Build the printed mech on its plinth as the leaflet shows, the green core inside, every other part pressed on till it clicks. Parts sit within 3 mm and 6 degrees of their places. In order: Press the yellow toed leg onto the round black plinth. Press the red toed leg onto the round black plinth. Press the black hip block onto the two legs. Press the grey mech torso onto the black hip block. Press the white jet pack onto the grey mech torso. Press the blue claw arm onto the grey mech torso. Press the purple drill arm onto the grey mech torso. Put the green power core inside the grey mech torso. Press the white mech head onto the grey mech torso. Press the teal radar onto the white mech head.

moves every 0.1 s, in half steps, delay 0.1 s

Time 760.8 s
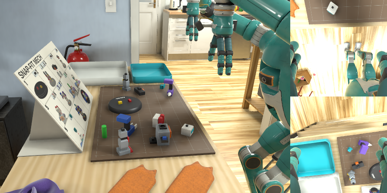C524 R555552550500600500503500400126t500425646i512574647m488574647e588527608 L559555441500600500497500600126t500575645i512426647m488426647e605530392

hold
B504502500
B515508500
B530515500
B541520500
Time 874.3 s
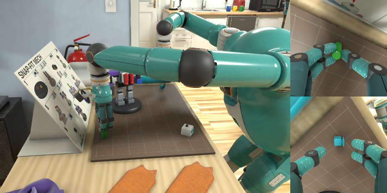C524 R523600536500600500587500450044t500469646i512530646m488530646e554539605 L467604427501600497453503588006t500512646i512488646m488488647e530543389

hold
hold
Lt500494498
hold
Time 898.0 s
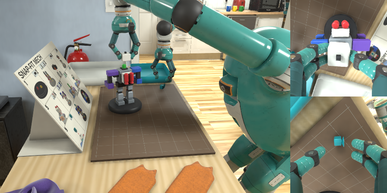C524 R523600536500600500587500450044t500469646i512530646m488530646e554539605 L482560484503600501409503458027t500522645i512478646m488478647e531517431

L494512503
hold
hold
hold
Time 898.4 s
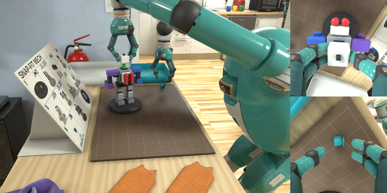C524 R523600536500600500587500450044t500469646i512530646m488530646e554539605 L480562485503600501412503453027t500522645i512478646m488478647e530519432

L500500500500500502500
L502502502
L502504502
L500506500
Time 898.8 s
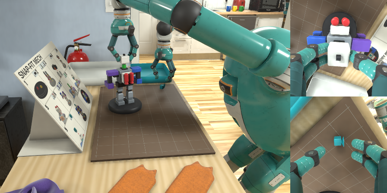C524 R523600536500600500587500450044t500469646i512530646m488530646e554539605 L481562485502600501412502453027t500522645i512478646m488478647e530519431

L500508500
L500508500
L500506500
L500504498
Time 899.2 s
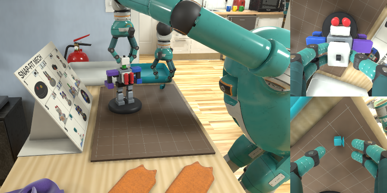C524 R523600536500600500587500450044t500469646i512530646m488530646e554539605 L481564485502600501412502453027t500522645i512478646m488478647e530519431

L500504498
L500506500
L500508500
L500508500
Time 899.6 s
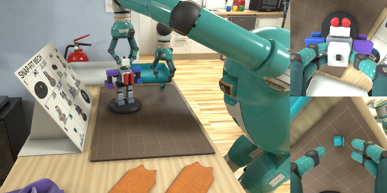C524 R523600536500600500587500450044t500469646i512530646m488530646e554539605 L481565485502600501412502453027t500522645i512478646m488478647e530519430

L500506500
L500506500
L500506500
L500504500
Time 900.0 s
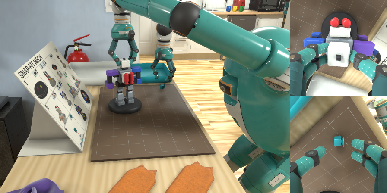C524 R523600536500600500587500450044t500469646i512530646m488530646e554539605 L480567485502600501412502453027t500522645i512478646m488478647e530520430

L500504500
L500504500t500470486m500526489
L500504500
hold
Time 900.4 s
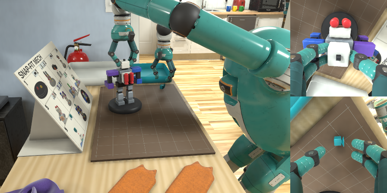C524 R523600536500600500587500450044t500469646i512530646m488530646e554539605 L480568485502600501412502453027t500523645i512478646m488478647e529520430

L500502500
L500504500
hold
hold
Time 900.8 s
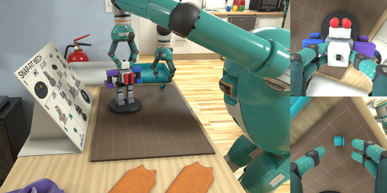C524 R523600536500600500587500450044t500469646i512530646m488530646e554539605 L480568485502600501412502453027t500523645i512478646m488478646e529521429

hold
L498502500
hold
hold
L498502500
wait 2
